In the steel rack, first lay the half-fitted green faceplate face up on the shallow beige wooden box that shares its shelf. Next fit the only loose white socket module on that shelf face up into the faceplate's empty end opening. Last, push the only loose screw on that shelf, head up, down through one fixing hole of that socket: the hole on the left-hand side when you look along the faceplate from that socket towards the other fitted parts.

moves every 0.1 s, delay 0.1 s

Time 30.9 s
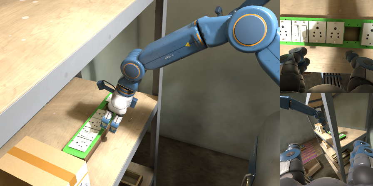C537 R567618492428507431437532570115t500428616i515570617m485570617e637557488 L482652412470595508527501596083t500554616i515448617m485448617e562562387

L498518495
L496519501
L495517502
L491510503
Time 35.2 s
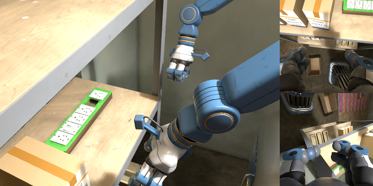C537 R535639448482588457457453422021t500477608i515521610m485521610e610549469 L507621342446584511521500598084t500554616i515447617m485448617e597527329

R490507483517486510500t500501500i500498500m500498500 L511489476500499502500e519497493
R487509480520484512500t500501499i500499499m500499499 L511490478500499502500e518497497
R483512476524480514500t500504498i500496498m500496498 L510491480500499502500e516498498
R473515474524478510500t500501500i500499500m500499500 L505494486e510499500
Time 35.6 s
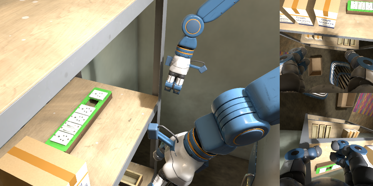C537 R530642441475594476483471406016t500479607i515518609m485518609e607546462 L511617334444582511520500598084t500554616i515447617m485448617e603526327

R462518475520479504500t500503499i500498499m500498499 Le504500501
R453521482514484496500t500500501i500500501m500500501 L499500499500500500500
R449521489509489490500t500501500i500499500m500499500
R453518491505491488500t500499501i500500501m500500501
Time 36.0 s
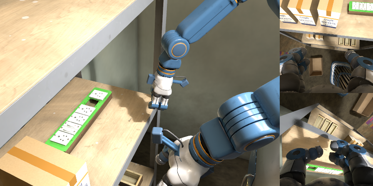C537 R509652431481598495514498401013t500482607i515517609m485517609e584557446 L512616332444582511520500598084t500554616i515447617m485448617e606526326

R460516492504493488500t500500501
R465514493504494490500
R470512493503495492500
R478509496502496494500
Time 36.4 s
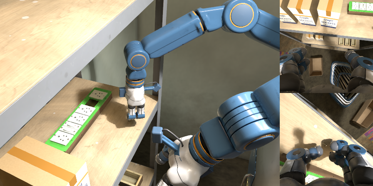C537 R493658427498600499523500403013t500481608i515517609m485517609e568582436 L512616331444582511520500598084t500554616i515447617m485448617e605526326

R490504499
R498500500
hold
hold
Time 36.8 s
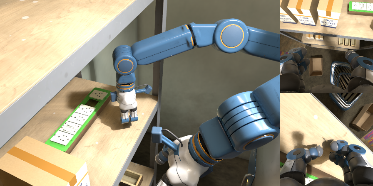C537 R491659427500600500525500403013t500481608i515517609m485517609e566588433 L512616332444582511520500598084t500554616i515447617m485448617e605526326

hold
R500506500500501500500
R500512501
R500512501 L501499500
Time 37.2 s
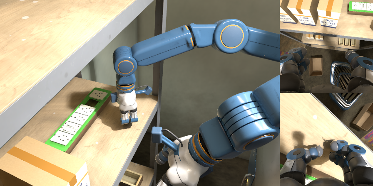C537 R491662427500600500524500403013t500481608i515517609m485517609e566589433 L512616331444582511520500598084t500554616i515447617m485448617e605526326

R500509501
R501506500
R501504500
hold
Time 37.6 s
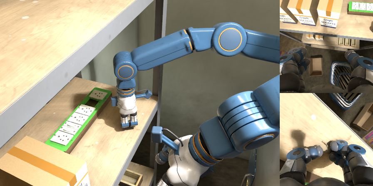C537 R491665427500600500524500403013t500482608i515517609m485517609e565591433 L512616332444582511520500598084t500554616i515447617m485448617e606526326

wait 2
Rt500505500i500494501m500494501
hold
Rt500505500i500493502m500493502
Rt500505500i500493500m500493500
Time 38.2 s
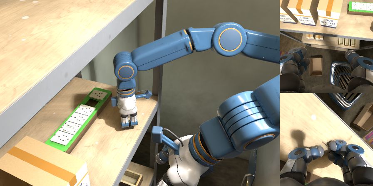C537 R491665427500600500524500403005t500486608i515513611m485513611e565591433 L512616332444582511520500598084t500554616i515447617m485448617e606526326

Rt500505500i500494500m500494500
R500501500i500497499m500497499
Rt500501499i500499500
Rt500503497i500497498m500497498
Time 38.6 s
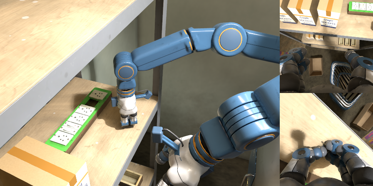C537 R491665427500600500524500403000t500490608i515507611m485507611e565591433 L512616331444582511520500598084t500554616i515447617m485448617e606526326

Rt500504497i500496498m500496498
hold
hold
Rt500503498i500497498m500497498
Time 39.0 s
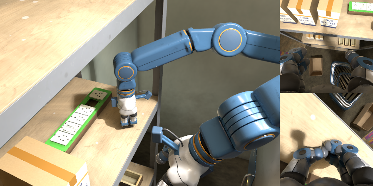C537 R491665427500600500524500403000t500492606i515505610m485505610e565591433 L512616332444582511520500598084t500554616i515447617m485448617e606526326

Rt500503499
Rm500498499
Rt500502499i500498499
R500498500t500501500i500499500
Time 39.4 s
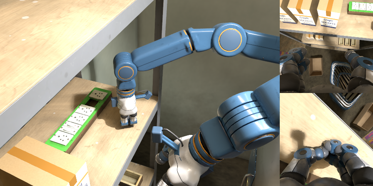C537 R491665427500600500524500403000t500493606i516504609m485505610e565591433 L512616332444582511520500598084t500554616i515447617m485448617e606526326

R500495500m500499499
R500491500i499500500
R501488500m501500500
R501486500
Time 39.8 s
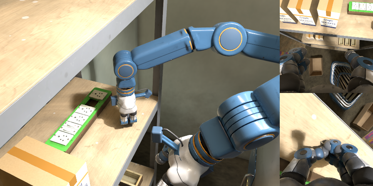C537 R490663427500600500524500403000t500493607i516504610m484505610e566589433 L512616332444582511520500598084t500554616i515447617m485448617e606526326

R501485500
R500488500m500499499
hold
hold
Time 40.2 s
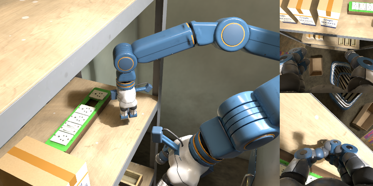C537 R491657427500600500524500403000t500493607i516505610m485506610e566587433 L512616331444582511520500598084t500554616i515447617m485448617e606526326

hold
R500497499506504504500m500498499
R500494500511509508500
R499492503508515512500
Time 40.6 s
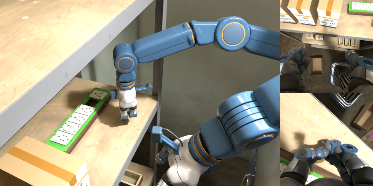C537 R490657427496600506520507402000t500493607i516505610m484506610e568581431 L512616332444582511520500598084t500554616i515447617m485448617e606526326

R497494506502520515500
R495496509498522516500
R494497510496522516500
R493496510495522516500m501499499
